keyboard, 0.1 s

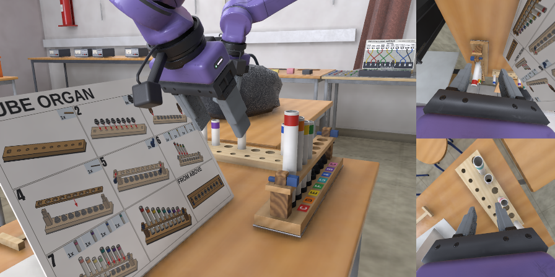R 44 153 974, -14 97 18, 83 1 56, 43. L 15 114 498, 37 82 44, -77 0 64, 62. Base. Camera 330, -1 27 96, 100 2 0

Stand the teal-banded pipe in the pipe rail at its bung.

R> a10 f2 w14 i1 q3
